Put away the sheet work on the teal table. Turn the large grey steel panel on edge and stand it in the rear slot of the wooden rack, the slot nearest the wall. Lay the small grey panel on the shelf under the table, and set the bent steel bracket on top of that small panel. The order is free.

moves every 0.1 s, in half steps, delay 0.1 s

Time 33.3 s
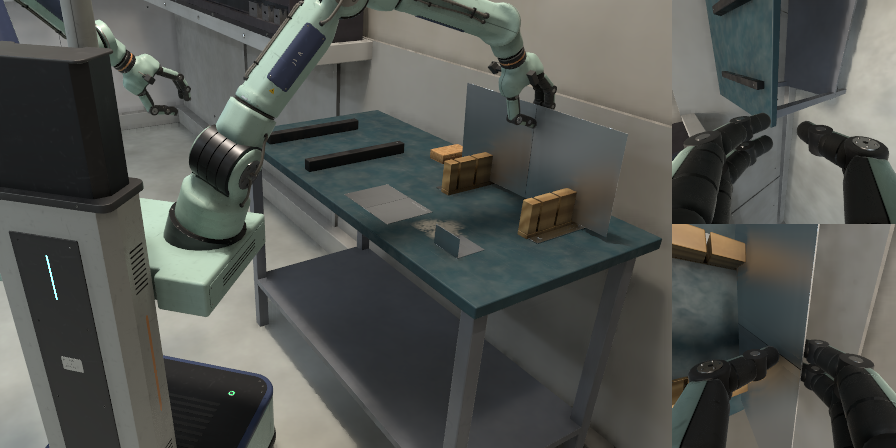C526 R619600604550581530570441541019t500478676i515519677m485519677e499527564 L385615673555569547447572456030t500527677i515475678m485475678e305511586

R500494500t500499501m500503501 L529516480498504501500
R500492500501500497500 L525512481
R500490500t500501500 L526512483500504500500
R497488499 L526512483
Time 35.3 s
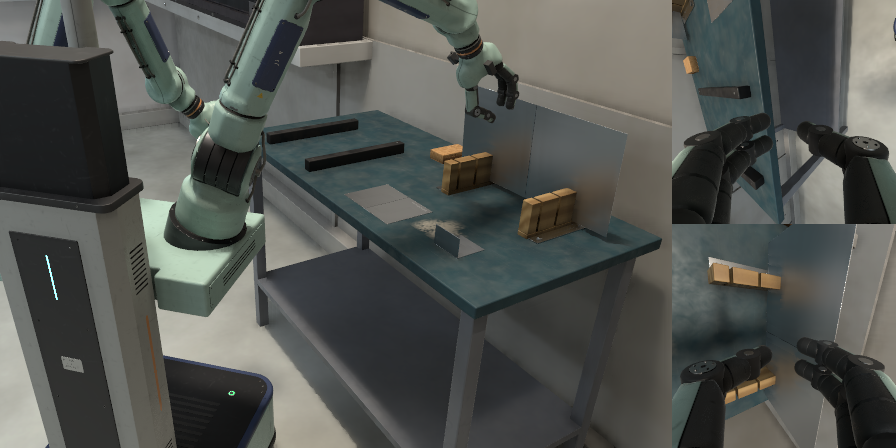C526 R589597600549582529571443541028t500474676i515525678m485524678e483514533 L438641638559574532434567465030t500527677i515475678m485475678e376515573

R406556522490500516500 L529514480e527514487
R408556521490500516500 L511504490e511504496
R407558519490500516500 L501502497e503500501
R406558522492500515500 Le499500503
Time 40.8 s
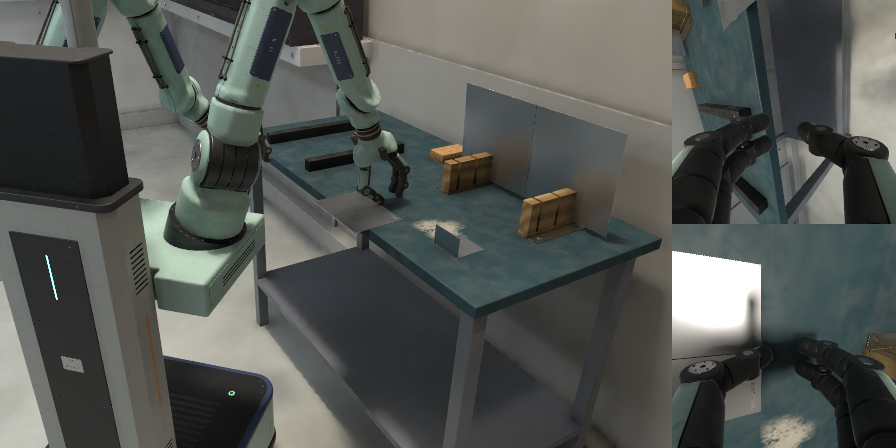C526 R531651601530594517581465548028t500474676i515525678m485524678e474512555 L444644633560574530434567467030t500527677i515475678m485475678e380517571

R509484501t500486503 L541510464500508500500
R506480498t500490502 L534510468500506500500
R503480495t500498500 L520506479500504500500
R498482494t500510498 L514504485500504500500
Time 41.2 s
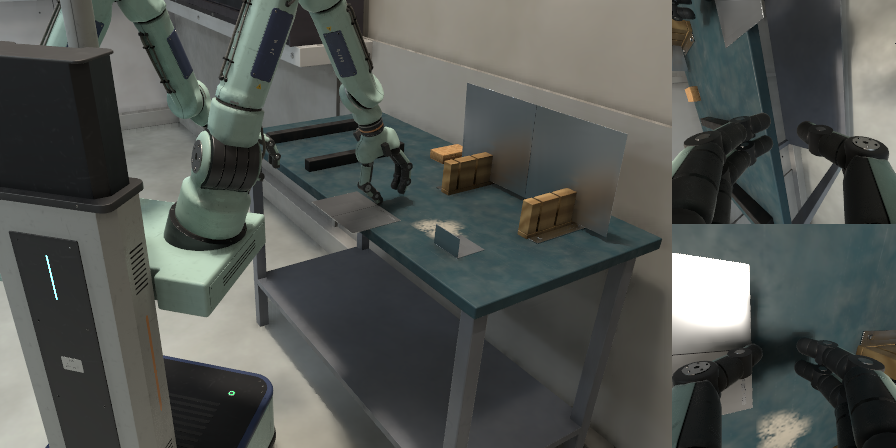C526 R533648600530594517581466547041t500460679i515525678m485524678e474511550 L451646627561574527432567471030t500527677i515475678m485475678e384519567

R498482494t500512498 L515504487500504500500
R498484492t500511498 L515504487500504500500
R498484492 L515504487
R498484492 L515504487499504498500
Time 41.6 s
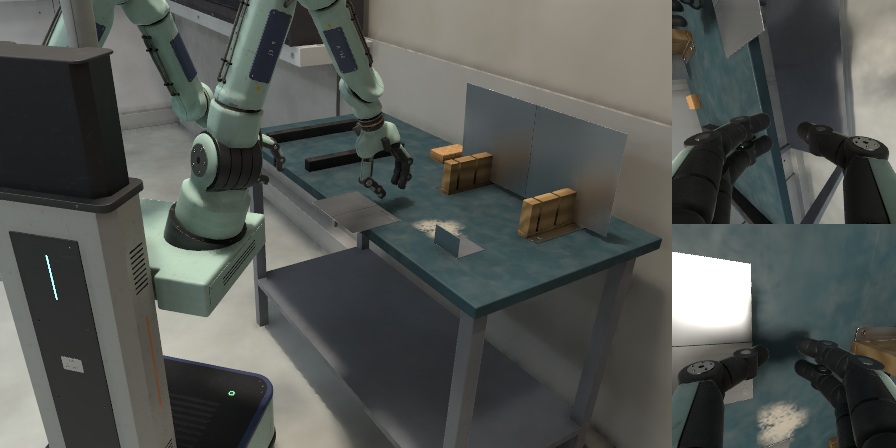C526 R532644599530594517581466547029t500472677i515525678m485524678e473510545 L454647624562574526431567472030t500527677i515475678m485475678e386520565

R499484490 L515504487
R503484478 L518504484498504501500
R507484468 L520506479500506500500
R509486463 L522506478500506500500
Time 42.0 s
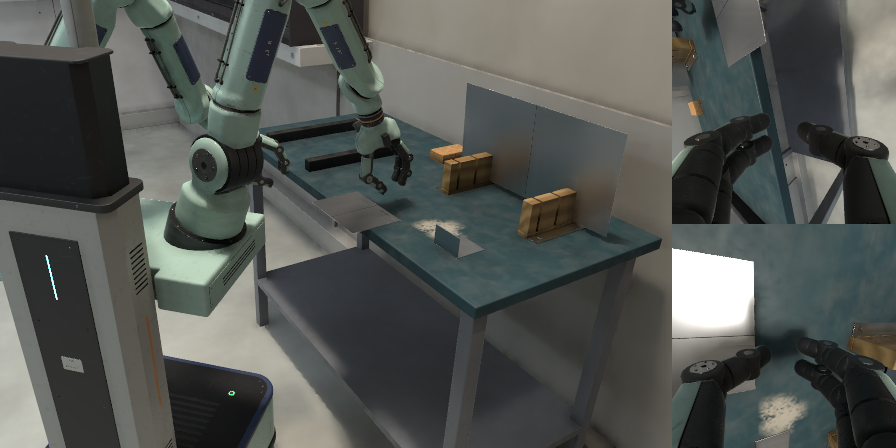C526 R533641596530594517581466547028t500474677i515525678m485524678e470509541 L458647621563574523430567474030t500527677i515475678m485475678e388521564

R509486463e477494493 L523506480500504500500
R512486458499500503500e475494493 L525506479500504500500
R518484444e474494492 L531510471500508500500
R523482427e475494487 L538512462500510500500
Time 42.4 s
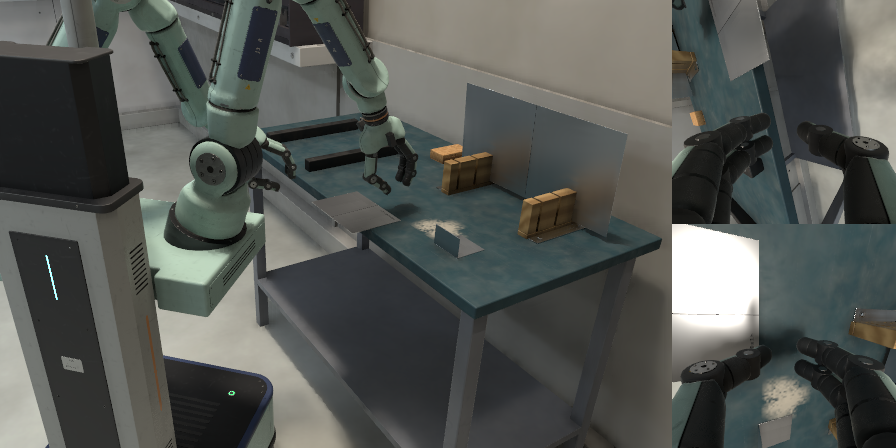C526 R535638588529594517581466548028t500474677i515525678m485524678e465508540 L463649616563574521430567477030t500527677i515475678m485475678e391523562

R525480422e475494487 L540510462500508500500
R523482427498500501500e479496499 L536510463500506500500
R522482432e480496515 L533510466500506500500
R523482429e482496529 L531510467
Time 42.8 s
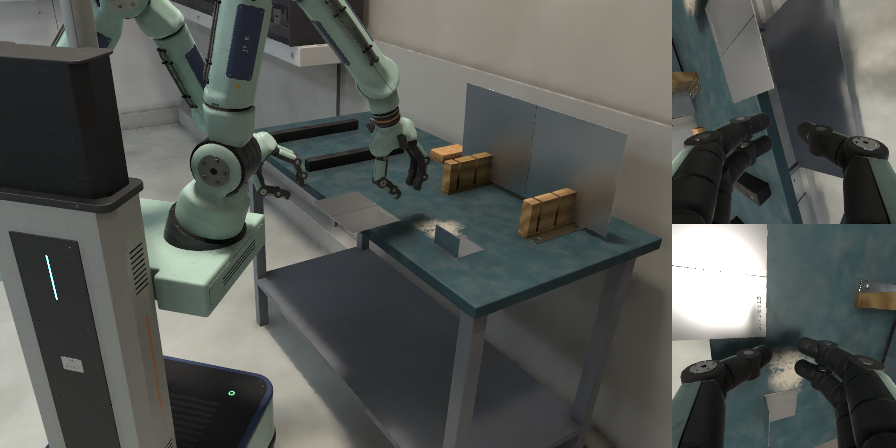C526 R540634572529594517582467547028t500474677i515525678m485524678e460507539 L471651608564574518428567481030t500527677i515475678m485475678e394526558

R525482427498500501500e488500535 L531512465499502498500
R526482424e497502535 L530512463499502498500
R528480417499500503500e505504534 L531512460
R529478409e516506531 L533512458
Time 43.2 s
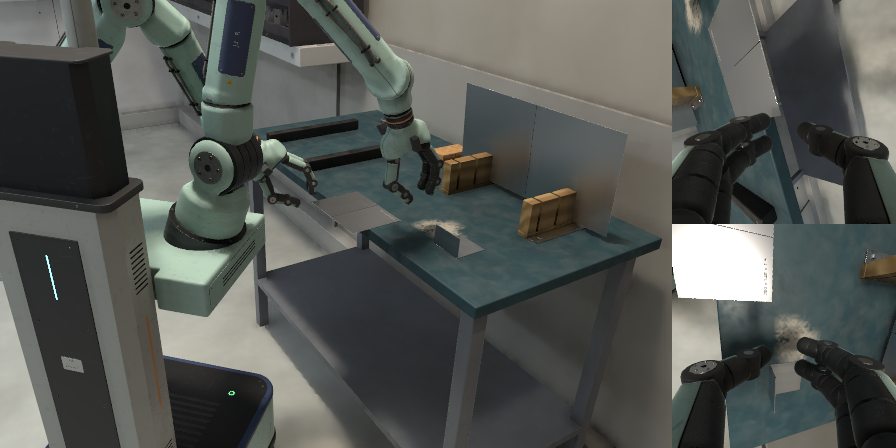C526 R545630557528595516582467547028t500474677i515525678m485524678e459507546 L478654601565574516428567482030t500527677i515475678m485475678e398530552

R532480405e529508518 L535512459
R534488409e539508504 L535510466500498500500
R533512433498500501500e550510492 L535508472
R531542467e558514479 L536506476500498500500
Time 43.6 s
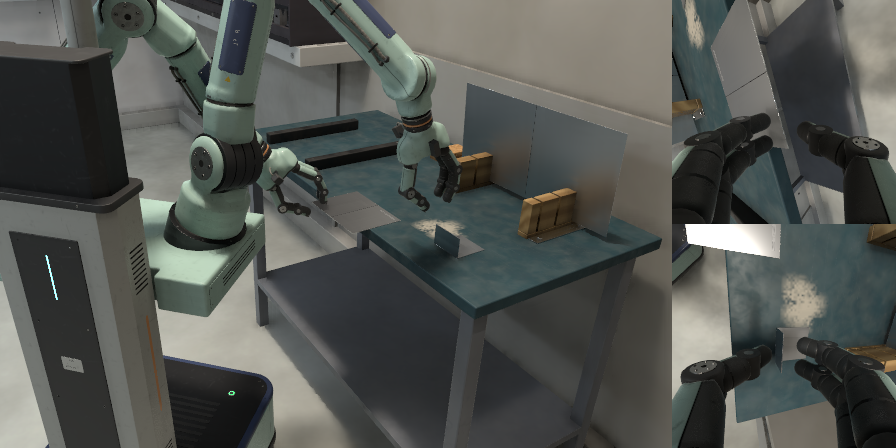C526 R552627538527595516582468547028t500474677i515525678m485524678e466508547 L485656593565574517428567481030t500527677i515475678m485475678e400533547

R528562495498500501500e560516470 L536504482500496500500
R526564508e555516468 L534502483
R518556511e546514466 L532500483500498500500
R511548509e536512461 L533500485500498500500
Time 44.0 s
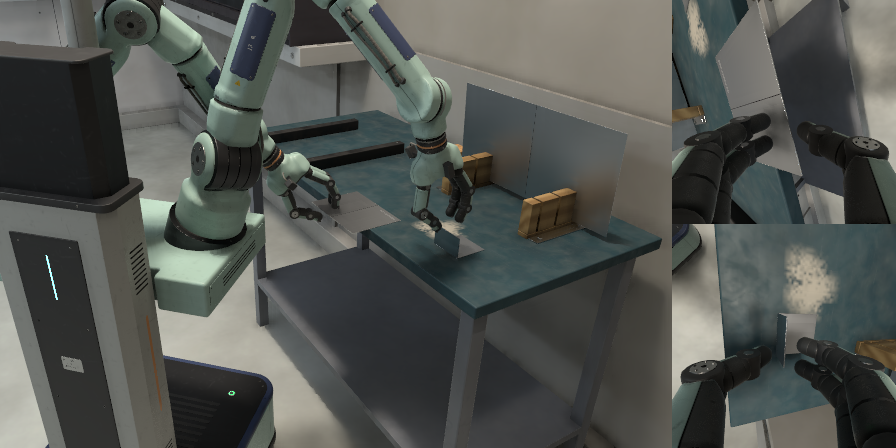C526 R558639537526595516582469548028t500474677i515525678m485524678e478512540 L492657589564574518428567480030t500527677i515475678m485475678e402536545

R504542505 L532500488
R503540503 L527502487500498500500e508510499
R501534502 L522500489e506508500
R501524502 L517500493502498499500e506506498
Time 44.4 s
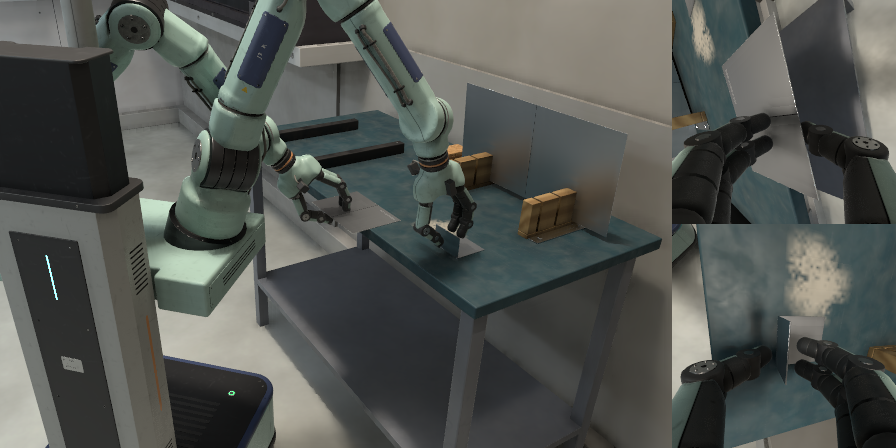C526 R559648538527595516582469548028t500474677i515525678m485524678e484515530 L499657586564575519429567478030t500527677i515475678m485475678e404538545

R501514502 Le504504499
L504500499
hold
Lt500499500
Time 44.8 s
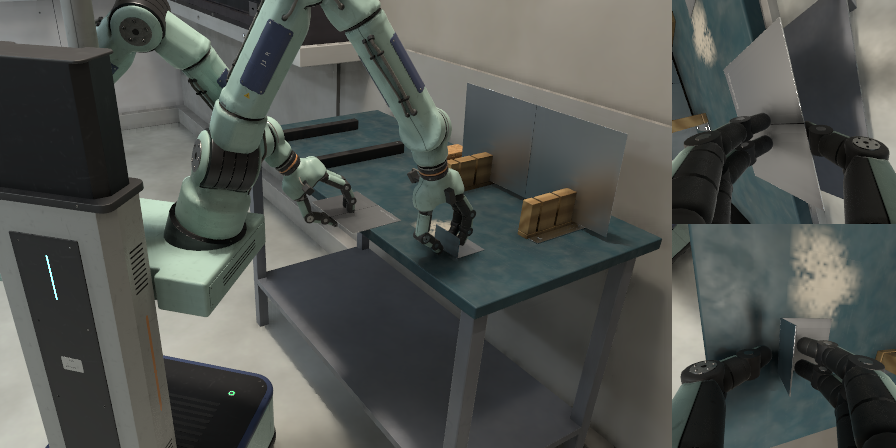C526 R559651538527595516582469548028t500474677i515525678m485524678e485515526 L500657586564574520429567479030t500528677i515475678m485475678e405538545

hold
hold
hold
Le499496511
Lt500498499
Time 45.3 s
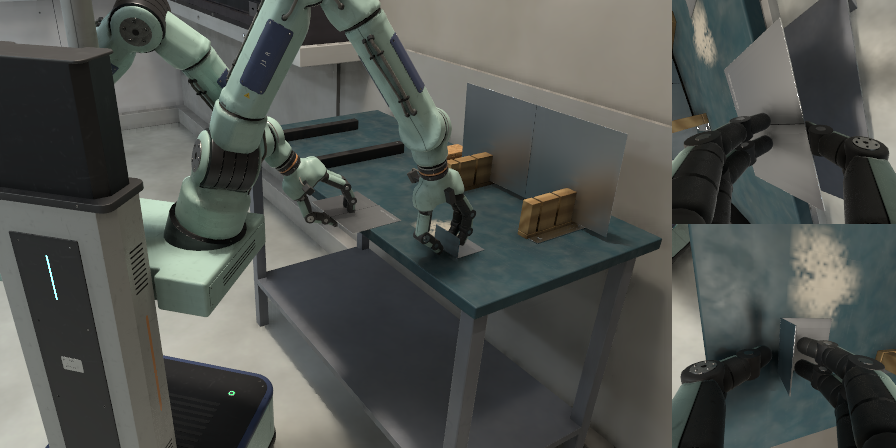C526 R559651538527595516582469548028t500474677i515525678m485524678e485515526 L500657585564574520429567479030t500528677i515475678m485475678e405538545

R501500502t500504500i500498501m500496500 L496498499t500499500i500504500m500504500
R501500504t500506500i500496501m500495500 L489498497i500506500m500506500
R500498506t500506500i500495500m500495500 L488498495i500506500m500506500
R499498504t500506500i500494500m500494500 Li500506500m500506500
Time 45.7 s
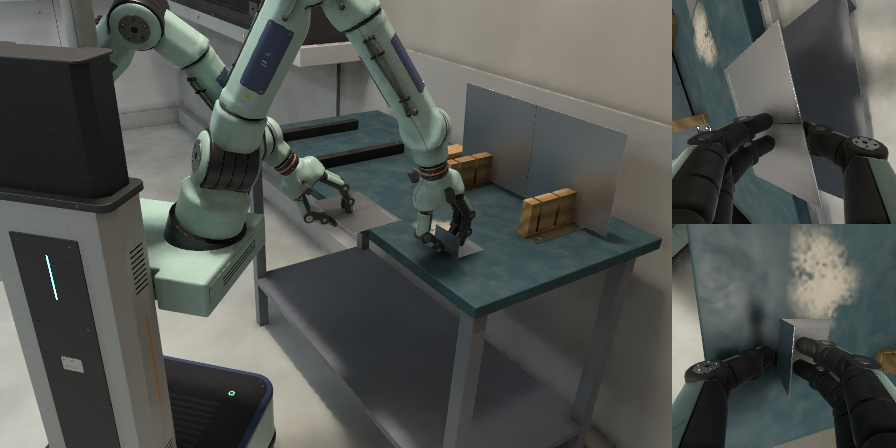C526 R559651538527595516582469548019t500479677i515521678m485520678e485515526 L499657585564574520429567479024t500527677i515480678m485480678e404537545

Rt500506500i500494500m500495500 L497502499i500506500m500506500
Rt500506500i500495500m500494500 Lt500499499i500502499m500502499
Rt500506500i500494500m500494500 Lt500494498i500504498m500504498
Rt500506500i500494500m500494500 Li500504498
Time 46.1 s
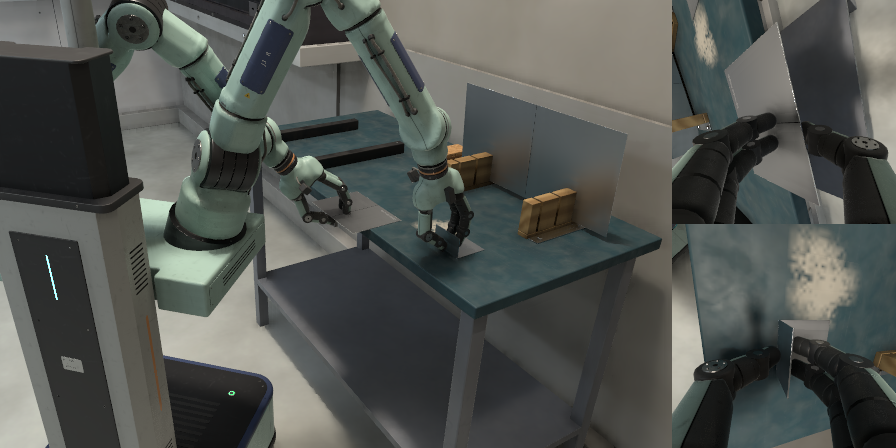C526 R559651539527595515582469548006t500486677i515515678m485514678e485515526 L499657585564574520429567479021t500525676i515482678m485482678e404537544

Rt500501500i500494500m500494500
Ri500494500m500495500 Lt500496499
Rt500509496i500495497m500494497 Li500505498m500505498
Rt500518491i500490494m500489494 Lt500495499
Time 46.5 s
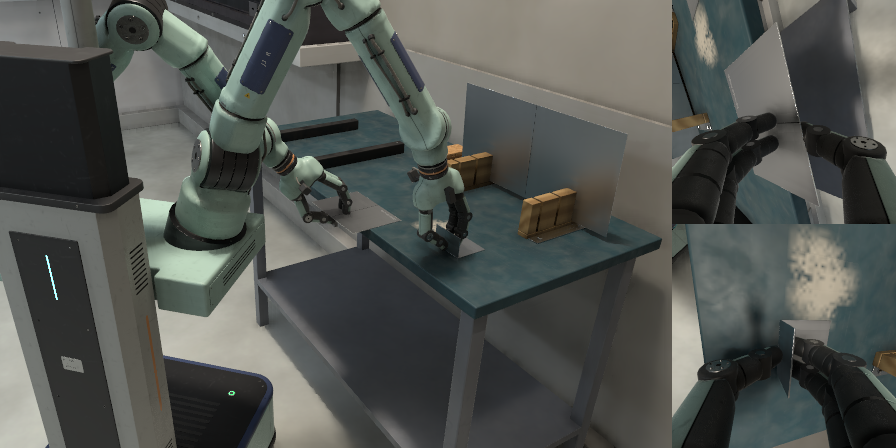C526 R559651539527595515582469548000t500487677i515509679m485509679e485515526 L499657585565574520429568479019t500524676i515482678m485482678e404537544

Rt500525487i500485492m500484491 Lt500494498i500506498m500506498
hold
Rt500522489i500484493 Lt500493498i500507498m500507498
hold
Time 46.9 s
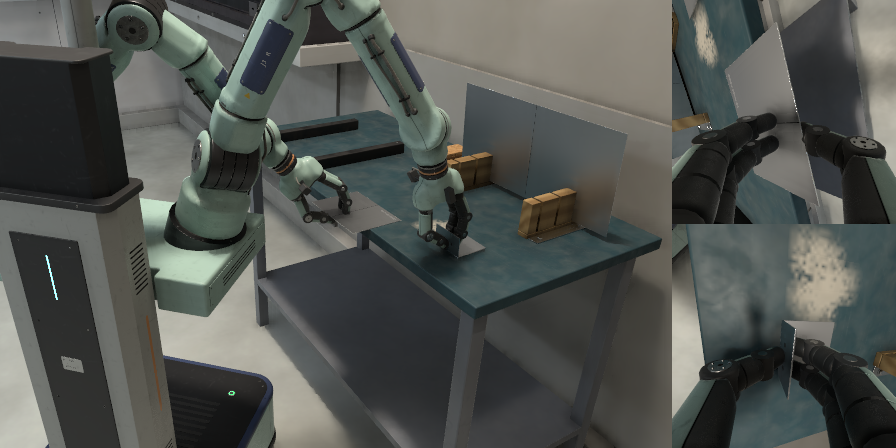C526 R559651539527595515582469548000t500491676i515510677m485509678e485515526 L499657585565574520430568479018t500523676i515482678m485483678e404537544

Rt500521489 L498502501499500503500t500492497i500508497m500508497
hold
Lt500490497i500510497m500510497
Lt500489496i500510497m500510497
R500490500 L502494499
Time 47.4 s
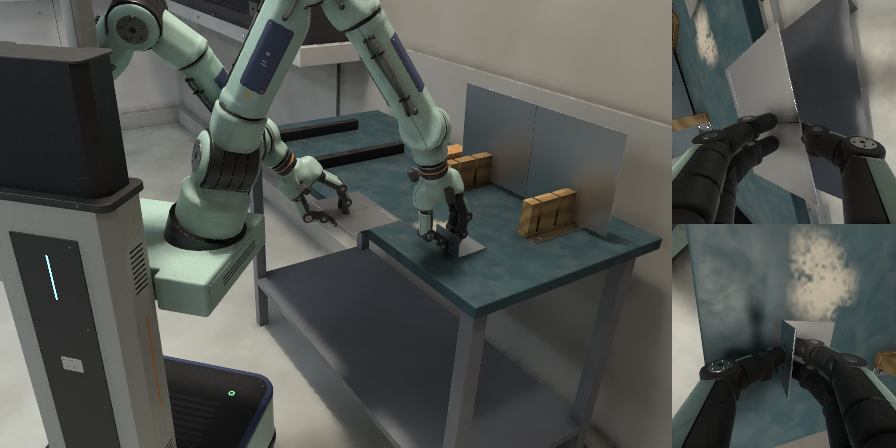C526 R559651539527595515582469548000t500491676i515510677m485509678e485515526 L499657585565573520430568478017t500522676i515483678m485483678e404537544

R500476500 L505480503t500488496i500511496m500511496
R496460506 L507462508t500487496i500511496m500511496
R488450514 L506448517t500487496i500512496m500511496e476466535
R472458538 L496442533t500488496i500511496m500509497e468460544
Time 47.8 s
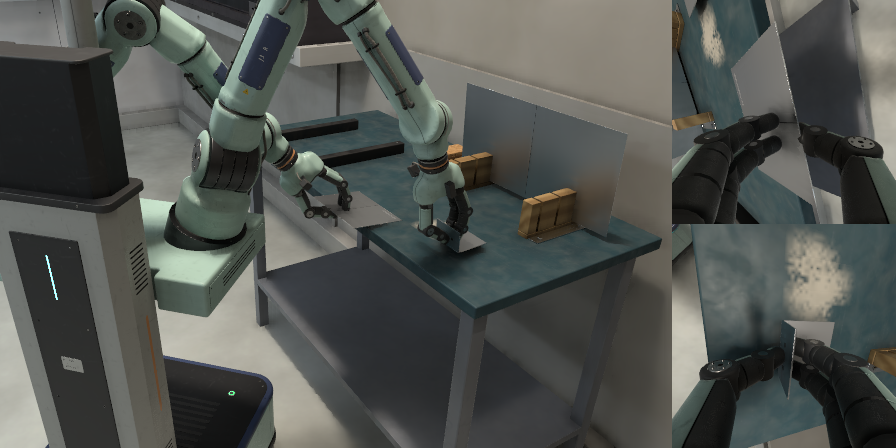C526 R559645539527595515582469548000t500491676i515510677m485509678e480512539 L500651586565574520430568478006t500517674i515487676m485489676e400533547

R452472560499500503500 L482442548t500489496i500511496m500508498
R439486577 L468444559t500489495i500511496m500507498
R432490583499500503500 L461444563t500489496m500508498
R428494584 L458448564t500488495i500510497m500509497
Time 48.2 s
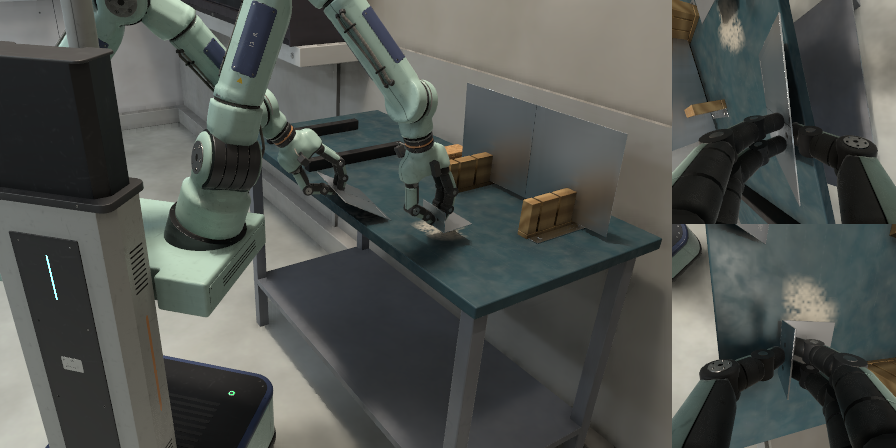C526 R549640552526596514583470548000t500491676i515510677m485509677e467510558 L495640596564574520429567478000t500513673i515493675m485493675e391524560

R429494586499498503500 L456452567498500501500t500487494m500509496
R429494586 L448462572496498501500t500486494i500512496m500511496
R431494585499500504500 L439472577494496502500t500485494i500513495
R438494575 L436482569494496502500t500485493i500514494m500512495
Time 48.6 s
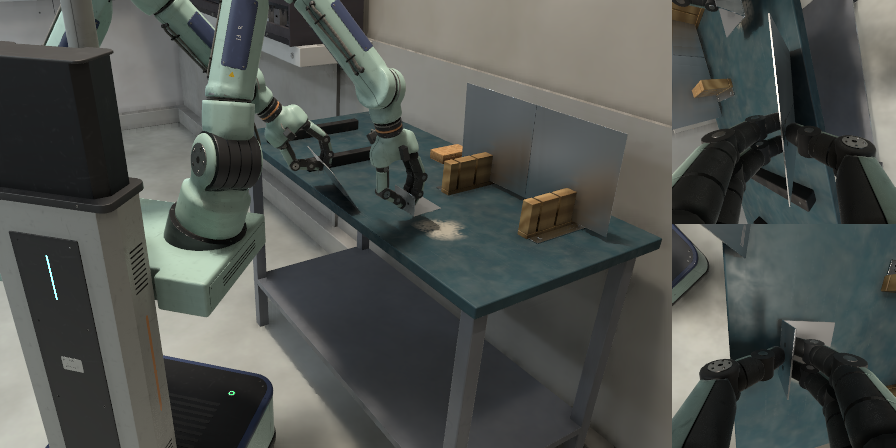C526 R534639570525596513583472549000t500491676i515510677m485509677e451512572 L485631610564575519429566477000t500512674i515493676m485494676e379517578

R446496566 L443486563494498502500t500484493m500513494
R450496560501498502500 L448488555494498502500t500483492i500514493m500514493
R453496557 L451488551494498502500
R457496554 L455490548494498502500e437502579
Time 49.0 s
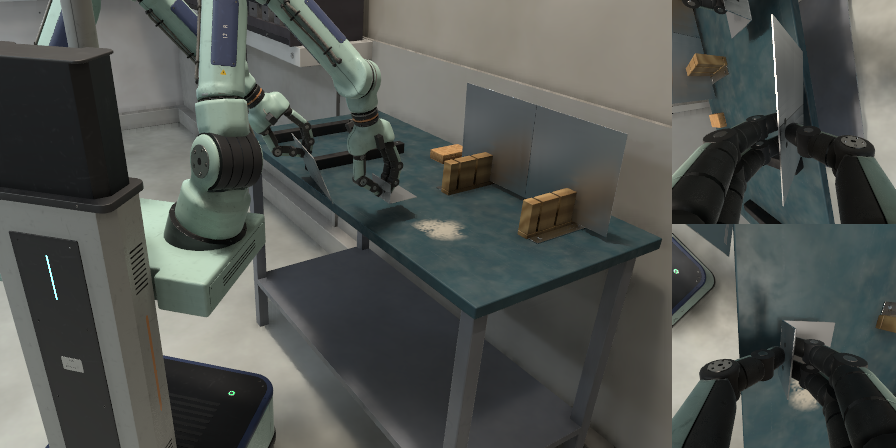C526 R523638583523596513583474549000t500491676i515510677m485509677e436515581 L474628623562576517429565472000t500512674i515493677m485493677e366515595

R459496549501500502500 L457490548494498502500e437506573
R459496549 L458490545494498502500
R458496547499500503500 L456490546494498502500
R457496548 L456490546494498502500
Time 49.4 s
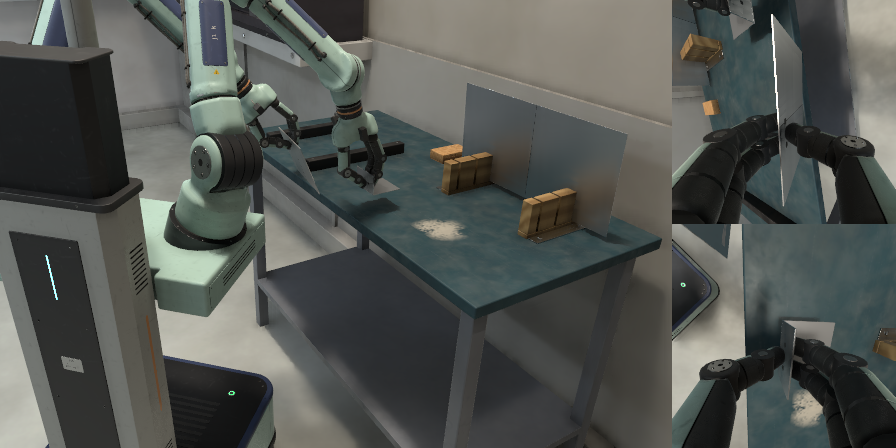C526 R514638594522597513583475549000t500491676i515510677m485509677e425519586 L465626633561578516428562469000t500512674i515493677m485493677e353517609

R454498546 L456492546494498502500
R448500542 L455496548494498500500
R441500538 L451498551492496501500
R436502537 L448504553492496502500
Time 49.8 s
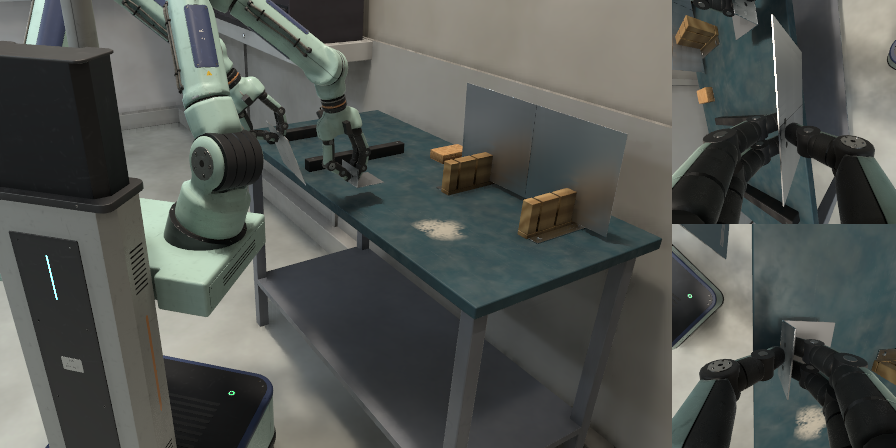C526 R504637603522597512584475549000t500491676i515510677m485509677e411524588 L455625643560579514428560465000t500512674i515493677m485493677e340521620

R431502539 L444510556490496503500e443526544
R425504541 L441516559489496504500
R417504544501498502500e415540485 L437520565489494504500
R412504545 L432522568487494504500
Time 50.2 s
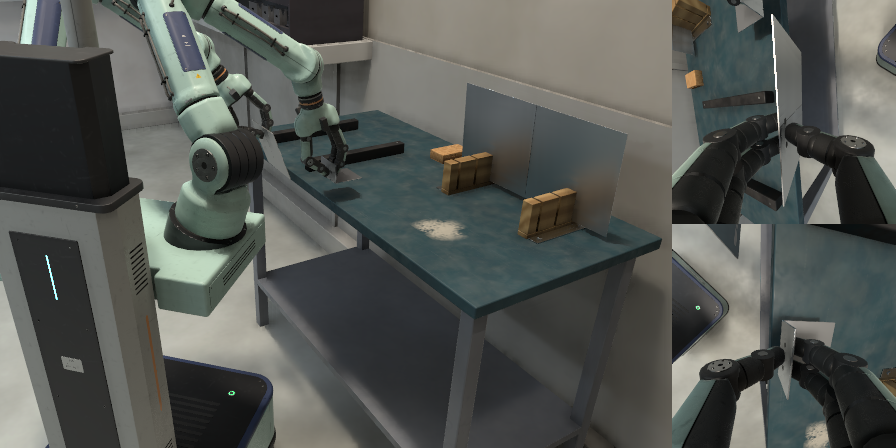C526 R489638611522597512584475549000t500491676i515510677m485509677e394531586 L443628655557582510428556459000t500512674i515493677m485493677e328527629

R409506544 L433530566486494502500
R405512539 L438540562488494502500e438562556
R403522525 L456562546492496502500e451572562
R406532509 L474582529496498501500e470578562
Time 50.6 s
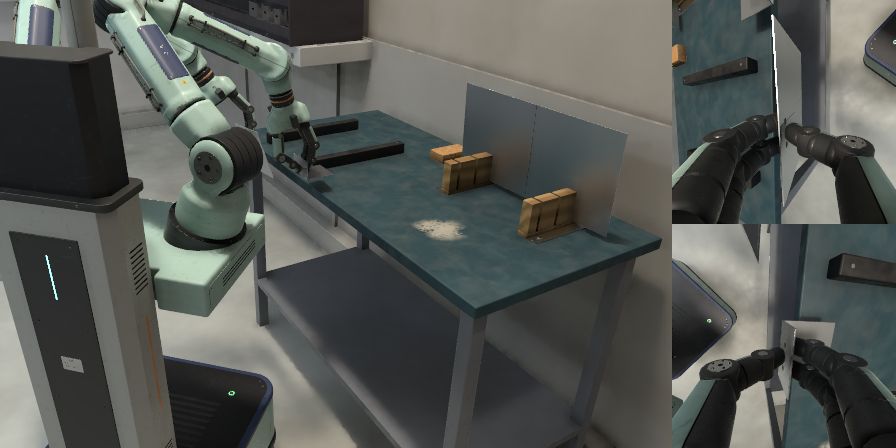C526 R469641620521597512583475550000t500491676i515510677m485509677e376541579 L430635668555583506428550451000t500512674i515493677m485493677e316539640

R419550497 L488600514e486580559
R439568493 L493604511t500484493i500515493e501570550
R464586493 L495608510
R484598497e486556547 L496606508
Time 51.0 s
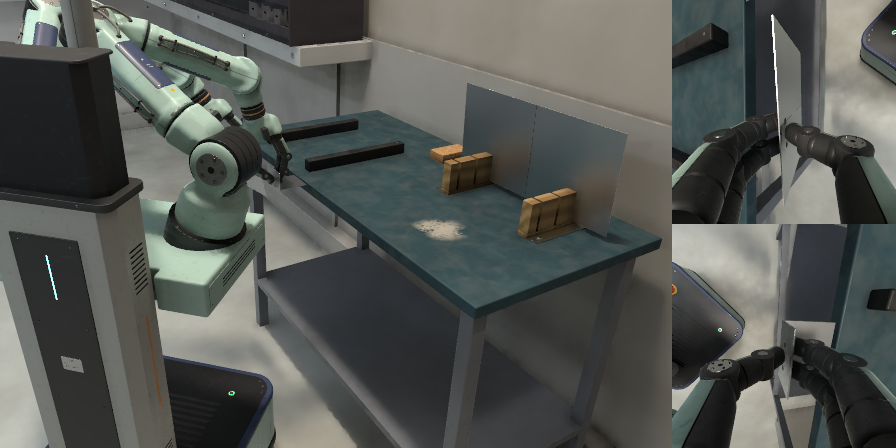C526 R454652620521597512583475550000t500491676i515510677m485509677e365552575 L427656672554584505428549451000t500512674i515493677m485493677e315554651

R496604499 L496606508
R498604501 L492604509
R499588498 L494586506
R501562496e494554533 L495560504
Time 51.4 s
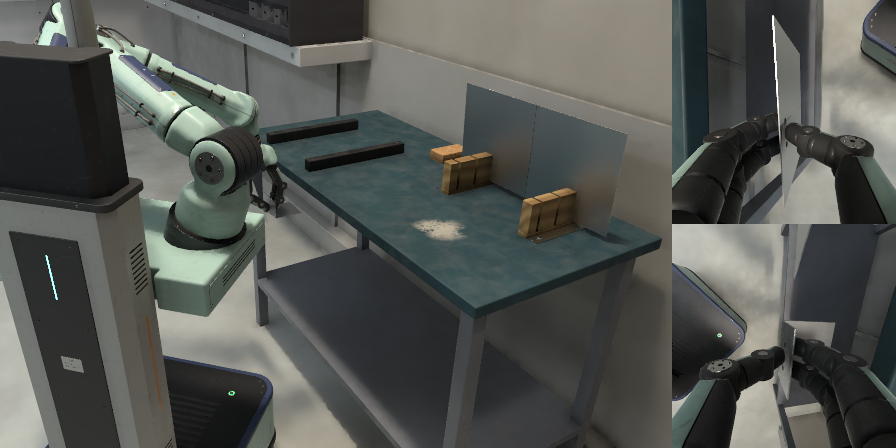C526 R452674620521597512583476550000t500491676i515510677m485509677e363566587 L426679674554584504428549451000t500512674i515493677m485493677e322564657

R501532496e495534518 L499530503
R499512498e498514507 L498512501
Re501500502
hold
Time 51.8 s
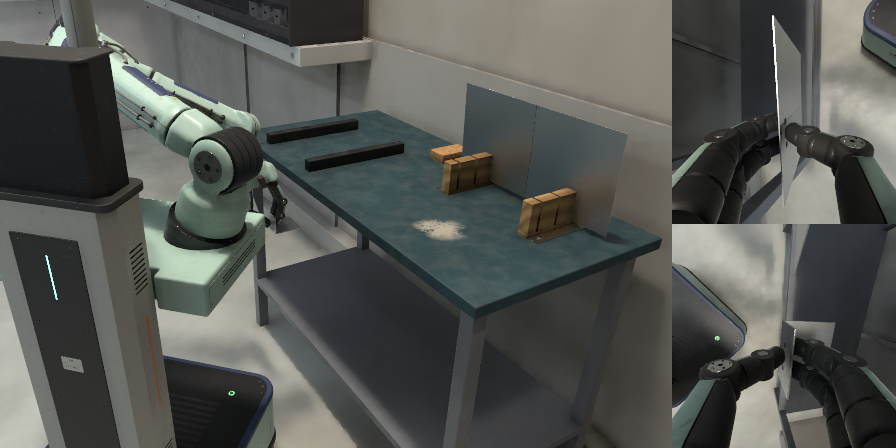C526 R452681619521597512583476550000t500491676i515510677m485509677e363571590 L425685674554584505428549451000t500512674i515493677m485493677e325565658

hold
hold
hold
hold
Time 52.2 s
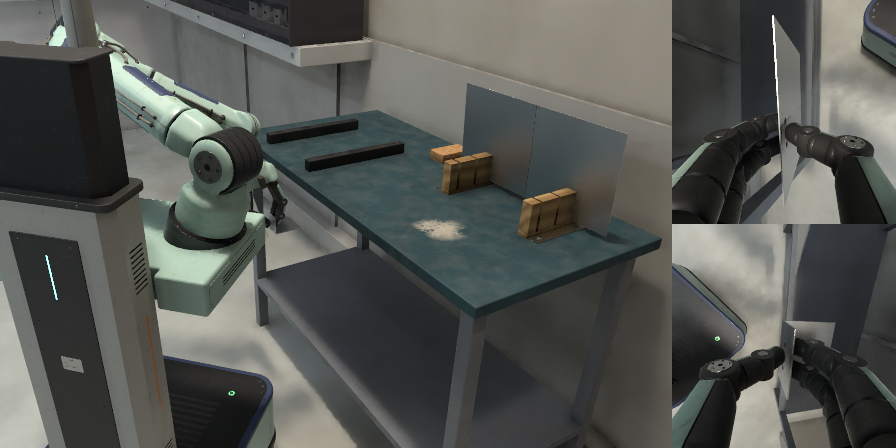C526 R452681619521597512583476550000t500491676i515510677m485509677e363570590 L425685674554584505428549451000t500512674i515493677m485493677e325565658

R501498497
hold
hold
hold
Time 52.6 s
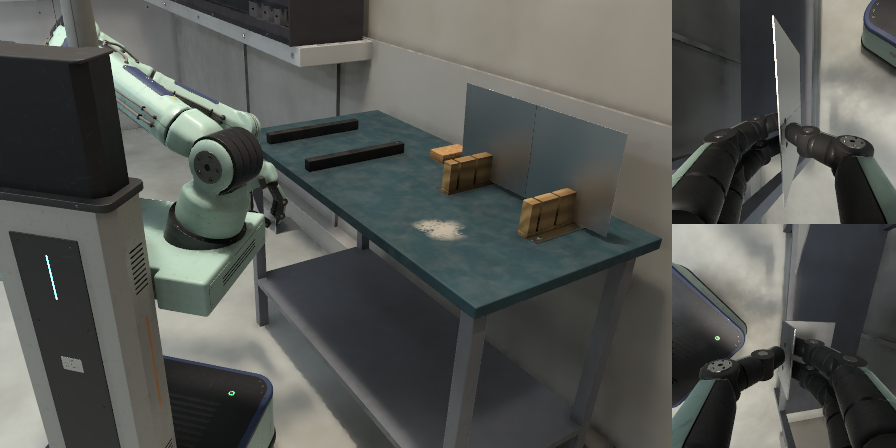C526 R453681619521597512583476550000t500491676i515510677m485509677e363570590 L425685674554584505428549451000t500512674i515493677m485493677e325565658

R500500500t500520490m500483492
R500506500e499506498 L499504498i500516492e501502497
R500514500e499514498 L499512498e501512497
R500522500e499522498 L499522498e497524499
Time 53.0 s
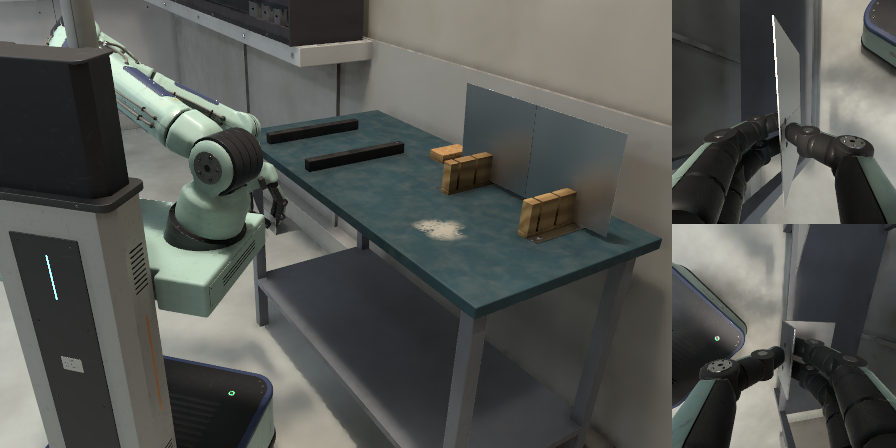C526 R453682619521597512583476550000t500491676i515510677m485509677e363572590 L425686674554584505428549451000t500512674i515494677m485493677e326566658

R500528500e499530498 L500528500e496532501
R500538500e499538498 L500538500e498540501
R500546500e498546501 L500546500e500546500
R500552500e499554503 L499552498e504548501
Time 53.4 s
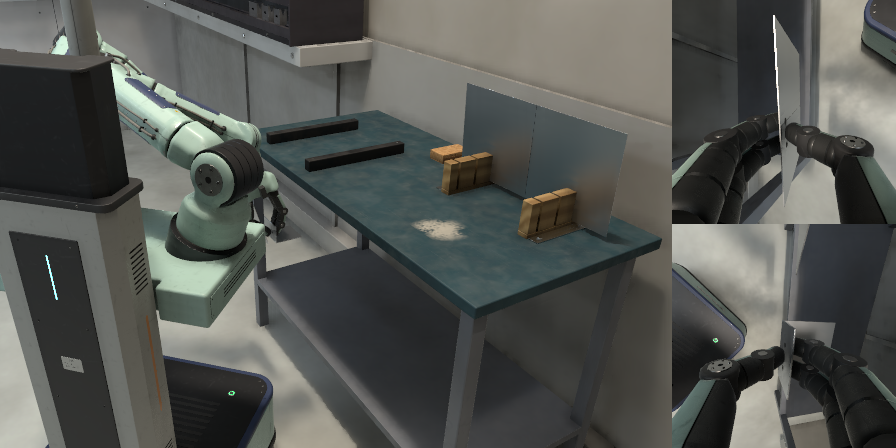C526 R453690619521597512583476550000t500491676i515510677m485509677e363580590 L425694674554584505428549451000t500512674i515494677m485493677e326573658

R500552500e499554503 L499552498e504548501
R500550500e498550501 L500550500e503548501
R500546500e500544500 L500544500e498546501
R499542498e499542498 L500540500e497544499
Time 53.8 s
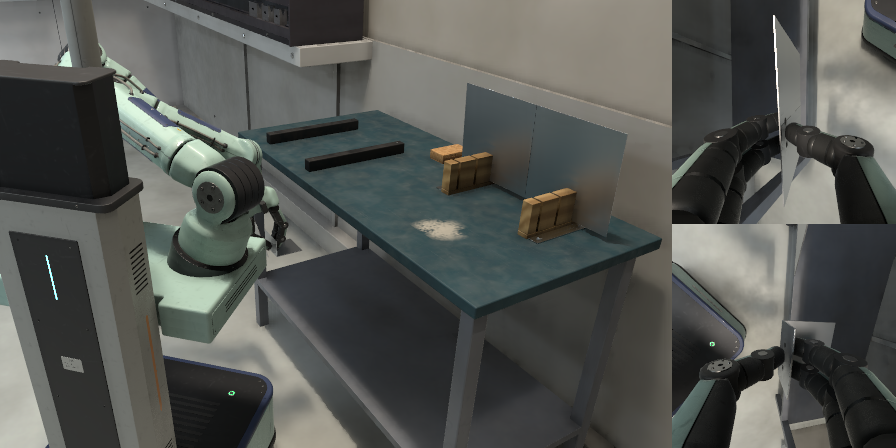C526 R453701619521597512583476550000t500491676i515510677m485509677e363591591 L425705674554584505428549451000t500512674i515494677m485493677e327583658

R499542498e499544498 L499540498e496544499
R500544500e499544498 L499542498e498544501
R500542500e499542498 L499542498e496544501
R500542500e499544498 L500542500e498544501
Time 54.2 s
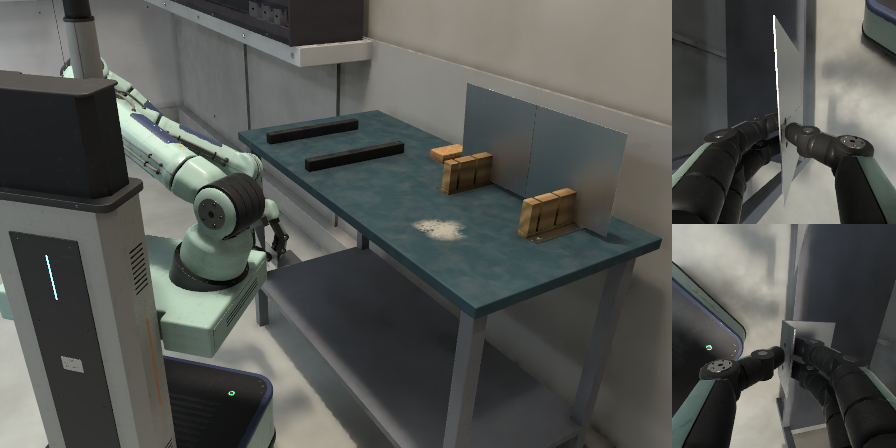C526 R453710619521597512583476550000t500491676i515510677m485509677e363600591 L425714674554584505428549451000t500512674i515494677m485493677e327593658

R500540500e499542498 L500540500e498544501
R500544500e499544498 L500542500e498544501
R500542500e499542498 L500540500e496544499
R499544498e499544498 L499542498e498546501
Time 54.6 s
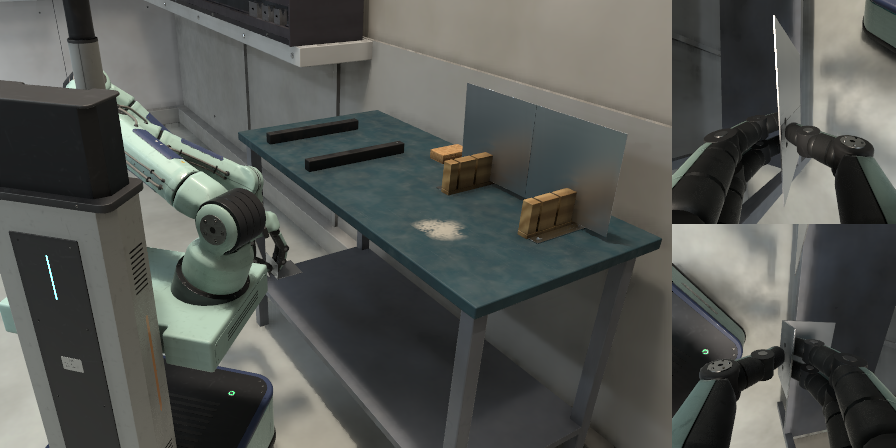C526 R453719619521597512583476550000t500491676i515510677m485509677e363609591 L425724674554584505428549451000t500512674i515494677m485493677e327602658

R500540500e499542498 L499540498e496544499
R500542500e499542498 L499542498e498544501
R500542500e499544498 L500542500e498544501
R499544498e499544498 L500544500e498544501
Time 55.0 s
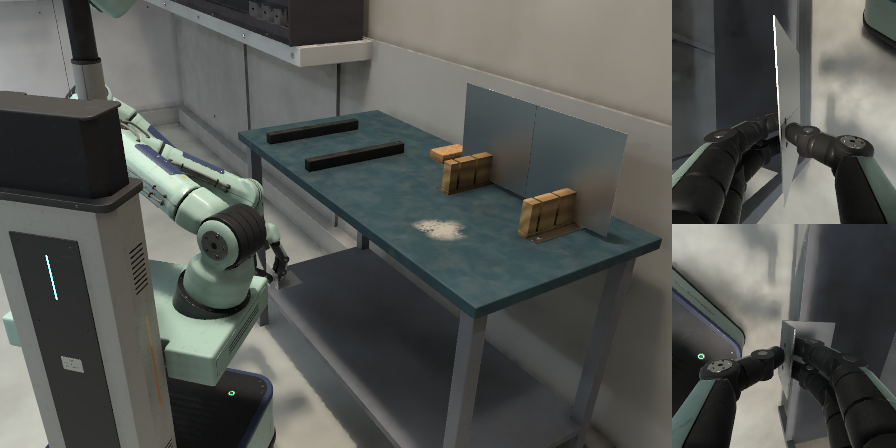C526 R453728619521597512583476550000t500491676i515510677m485509677e363618591 L425733674554584505428549451000t500512674i515494677m485493677e327611658

R500542500e499544498 L500542500e496544501
R500540500e499542498 L499540498e496544499
R500544500e499544498 L500542500e498544501
R500544500e499544498 L500544500e498544501
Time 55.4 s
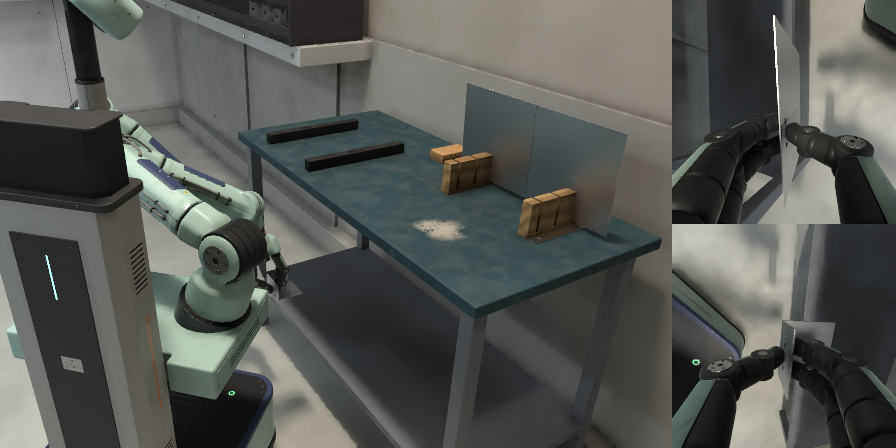C526 R453738619521597512583476550000t500491676i515510677m485509677e363627591 L425742674554584505428549451000t500512674i515494677m485493677e327620658

R500542500e499544498 L500542500e498544501
R500542500e499542498 L499540498t500485493i500516491e496544501
R499542498e499542498 L499540498e496544499
R500538500e499538496 L499536498e493544498
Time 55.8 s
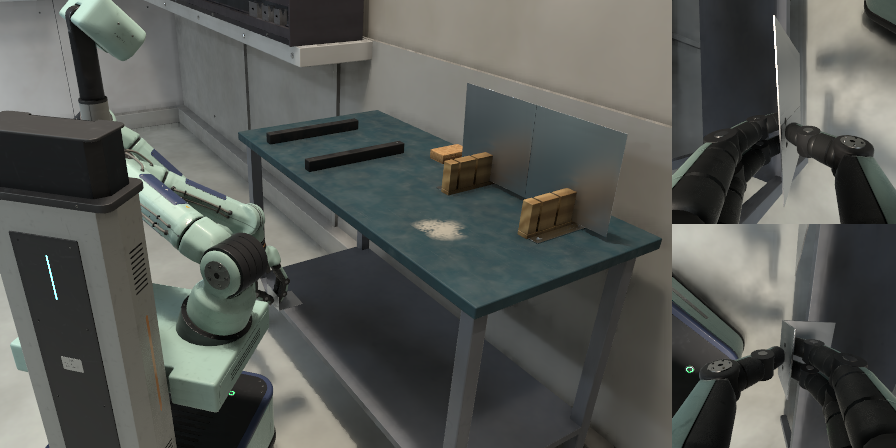C526 R453747619521597512583476550000t500491676i515510677m485509677e363636591 L425751674554584505428549451000t500512674i515494677m485493677e327629658

R500528500e499532492 L500528500e489540497
R500518500e500522494 L500520500e491528499
R500510500e499514498
Re498506501 L500502500
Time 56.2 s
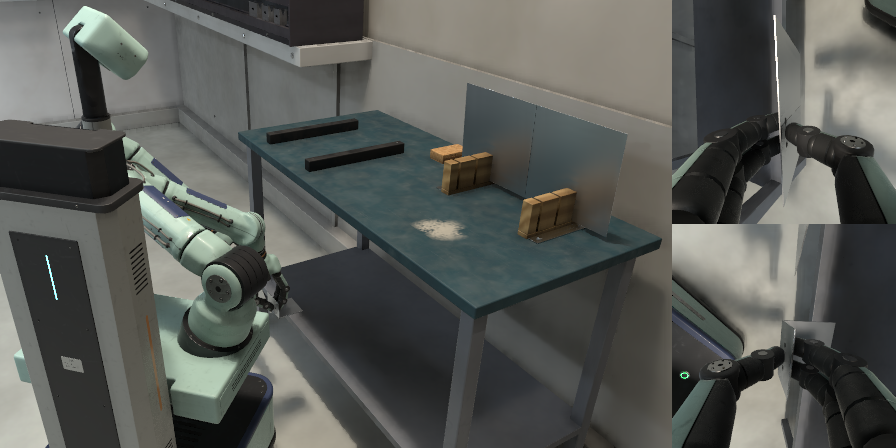C526 R453751619521597512583476550000t500491676i515510677m485509677e363641590 L425756674554584505428549451000t500512674i515494677m485493677e325635658

hold
hold
L499500498
hold
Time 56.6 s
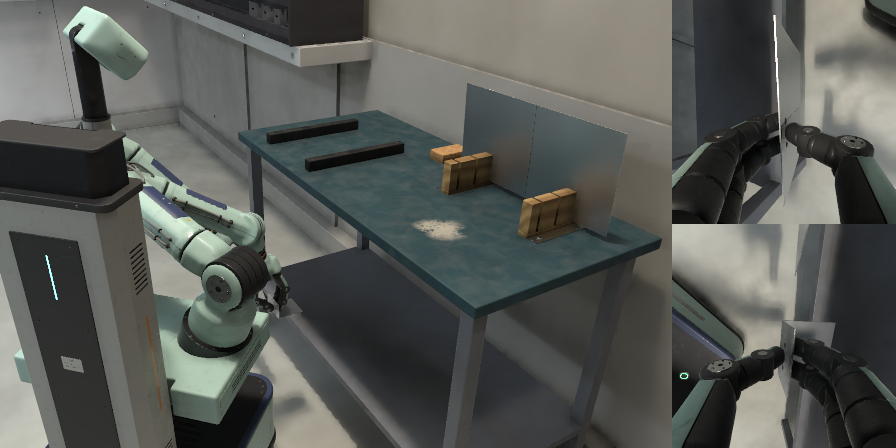C526 R453751619521597512583476550000t500491676i515510677m485509677e363641590 L425756674554584505428549451000t500512674i515494677m485493677e326635658

L500500500
L513502506502498499500t500488494i500514492m500512494
L529506512505498496500t500489495i500513493m500511495e544494498
L538506515507498496500t500490496m500510495e540502502
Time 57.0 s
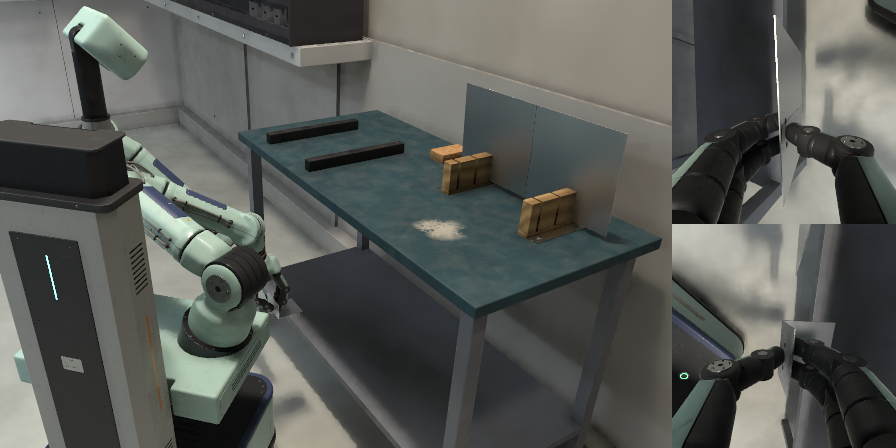C526 R453752619521597512583476550000t500491676i515510677m485509677e363642590 L428757675555583507429551451000t500512674i515494677m485493677e330634658

L537508516507498496500i500512494m500510496
L537506516507498496500t500490496
L537506516507498496500t500490496i500511494m500509496
L537504517509498495500
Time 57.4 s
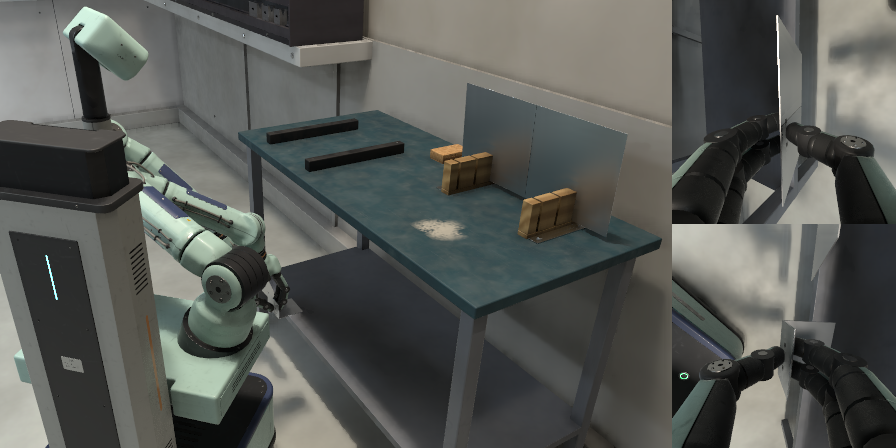C526 R453752619521597512583476550000t500491676i515510677m485509677e363641590 L436759679557581511431555453000t500513675i515494677m485493677e332641660

L556508524512498492500
L579516535516496491500e515594527
L593520541518494490500e529604524
L598520542518494490500e537602517
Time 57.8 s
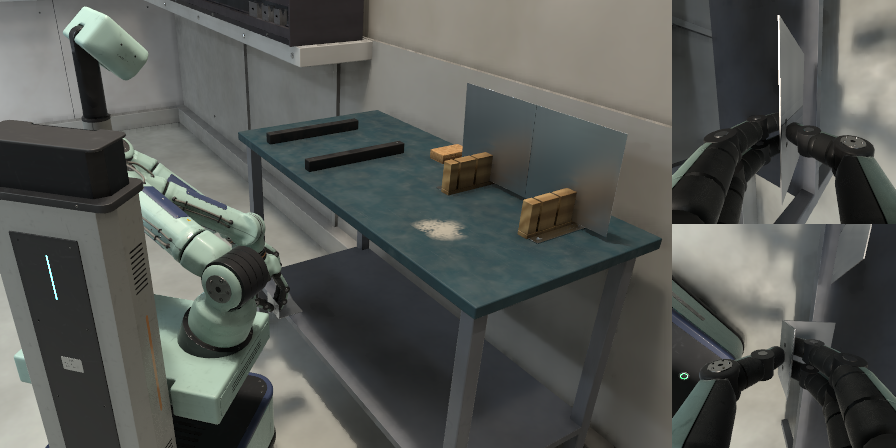C526 R453752619521597512583476550000t500491676i515510677m485509677e363641590 L451762685560577521435563457000t500513675i515494677m485493677e336657665

L596522543516496491500e553584508
L592526544512496492500e565568500
L584530544t500491497i500510495e573552493
L574536541e580538487
